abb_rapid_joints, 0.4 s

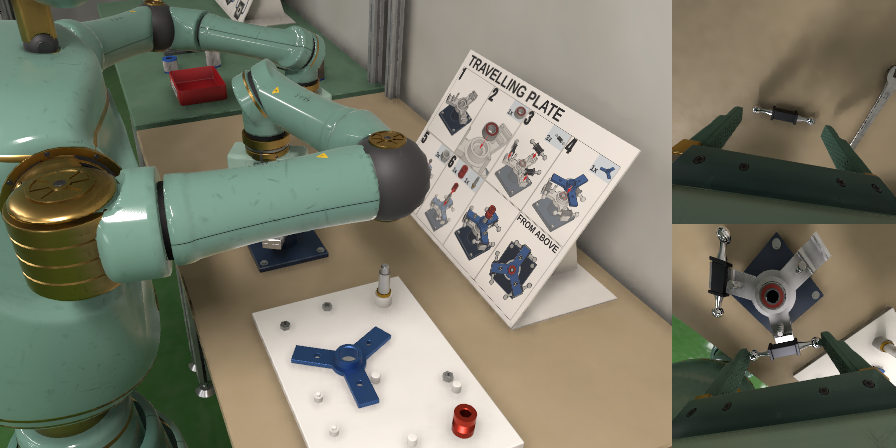R joints 101 11 -91 115 -124 107 12, 352 15 85, 0 0 -100, 85 -53 0, 99. L joints 91 54 -88 97 117 -104 -7, 514 303 32, 0 0 -100, 99 12 0, 110. Torso joints 280. Base. Camera 107 -796 640, 33 76 -56, 92 -40 0
T_ROB_R: MoveAbsJ [100.9,11.0,-91.5,115.0,-123.7,107.0,11.8], vmax, fine, tool0;
T_ROB_R: g_MoveTo 99.0;
T_ROB_L: MoveAbsJ [90.9,54.1,-87.8,97.3,116.8,-103.9,-7.3], vmax, fine, tool0;
T_ROB_L: g_MoveTo 110.0;
Set_torso [280.0];
Set_base [0.0,0.0,0.0];

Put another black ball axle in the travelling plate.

T_ROB_R: MoveAbsJ [100.0,11.1,-92.3,115.1,-124.5,106.1,12.2], vmax, fine, tool0;
T_ROB_R: g_MoveTo 96.0;
T_ROB_L: MoveAbsJ [88.2,53.7,-87.8,96.5,113.6,-101.1,-8.7], vmax, fine, tool0;
Set_base [0.0,-0.1,0.0];
